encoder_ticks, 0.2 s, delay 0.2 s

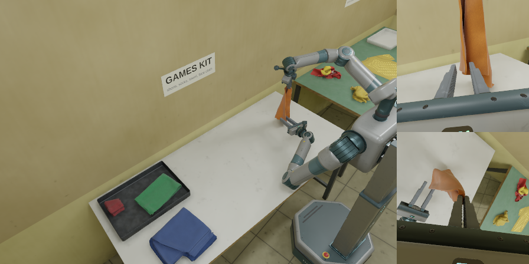R joints 113 9 -105 77 97 -101 45, 686 -87 390, 14 -38 -91, 27 -87 41, 4. L joints 24 14 -63 110 -44 -62 66, 645 -37 147, 98 -19 -10, -19 -98 0, 32. Torso joints 766. Base. Camera -327 1374 1625, 60 -40 -70, -60 -80 -6
3339,2153,852,2921,3153,895,2556,4,2326,2207,1334,3303,1548,1341,2804,32,766,0,0,2048

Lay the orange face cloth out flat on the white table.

3339,2153,852,2922,3153,894,2557,5,2334,2205,1337,3291,1555,1347,2807,32,766,0,0,2048
